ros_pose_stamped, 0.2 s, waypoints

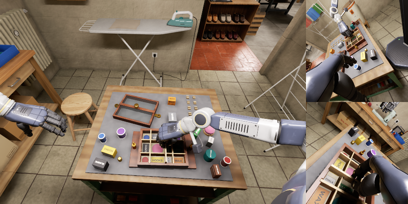R 415 -89 69, 3 5 -100, 14 99 6, 0, tips 15 38 124, 24 53 125, 6 53 125, -10 43 56, -22 41 51. L 430 364 211, 0 0 -100, 3 100 0, 96, tips 15 12 123, 21 -106 124, 4 -106 125, -13 -107 122, -28 -104 102. Base. Camera 112 -6 697, 67 -6 -74, -9 -100 0
right_pose: {position: {x: 0.4154, y: -0.0892, z: 0.0695}, orientation: {x: 0.068, y: 0.997, z: 0.027, w: 0.015}}
right_gripper: {position: 0.0000}
right_thumb: {thumb_x: 0.0149, thumb_y: 0.0379, thumb_z: 0.1236}
right_index: {index_x: 0.0238, index_y: 0.0526, index_z: 0.1254}
right_middle: {middle_x: 0.0060, middle_y: 0.0533, middle_z: 0.1247}
right_ring: {ring_x: -0.0100, ring_y: 0.0428, ring_z: 0.0560}
right_little: {little_x: -0.0217, little_y: 0.0414, little_z: 0.0513}
left_pose: {position: {x: 0.4297, y: 0.3639, z: 0.2113}, orientation: {x: 0.014, y: 1.000, z: 0.000, w: 0.001}}
left_gripper: {position: 0.0960}
left_thumb: {thumb_x: 0.0150, thumb_y: 0.0120, thumb_z: 0.1231}
left_index: {index_x: 0.0211, index_y: -0.1057, index_z: 0.1242}
left_middle: {middle_x: 0.0040, middle_y: -0.1062, middle_z: 0.1253}
left_ring: {ring_x: -0.0125, ring_y: -0.1069, ring_z: 0.1215}
left_little: {little_x: -0.0281, little_y: -0.1044, little_z: 0.1022}
base: {forward: 0.0000, left: 0.0000, turn_left: 0.000}

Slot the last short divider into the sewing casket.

right_pose: {position: {x: 0.4163, y: -0.0897, z: 0.0650}, orientation: {x: 0.068, y: 0.997, z: 0.027, w: 0.015}}
right_gripper: {position: 0.0006}
right_thumb: {thumb_x: 0.0169, thumb_y: 0.0517, thumb_z: 0.1184}
right_index: {index_x: 0.0216, index_y: 0.0438, index_z: 0.1218}
right_middle: {middle_x: 0.0057, middle_y: 0.0471, middle_z: 0.1217}
right_ring: {ring_x: -0.0103, ring_y: 0.0422, ring_z: 0.0562}
right_little: {little_x: -0.0210, little_y: 0.0406, little_z: 0.0520}
left_pose: {position: {x: 0.4298, y: 0.3637, z: 0.2113}, orientation: {x: 0.015, y: 1.000, z: 0.000, w: 0.001}}
